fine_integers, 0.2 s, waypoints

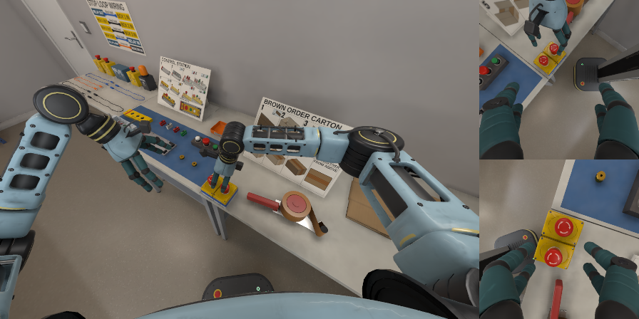R 469 24 979, 10 22 -97, 94 -33 2, 71, tips 19 -43 131, 19 44 131, -19 47 132, -19 -46 131. L 433 194 1123, 0 -43 -90, -100 0 0, 112, tips 19 66 131, 19 -66 131, -19 -66 131, -19 66 131. Base. Head -6 50. Camera 131 -7 1483, 64 -7 -77, -10 -99 0
46873,2376,97949,-24473,-17337,-3194,7132,1864,-4323,13123,1857,4430,13117,-1857,4653,13157,-1857,-4615,13149,43311,19398,112276,19800,-19745,4419,11170,1856,6601,13109,1857,-6611,13104,-1857,-6612,13104,-1857,6598,13110,0,0,0,-1049,8718

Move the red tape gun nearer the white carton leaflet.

46288,1099,97881,-22621,-19883,-2432,5602,1865,-3909,13116,1857,3430,13117,-1857,3553,13157,-1857,-3515,13149,43319,19382,112279,19806,-19749,4411,11170,1857,6612,13103,1857,-6616,13100,-1857,-6616,13100,-1857,6616,13100,-5,-6,0,-1039,8713
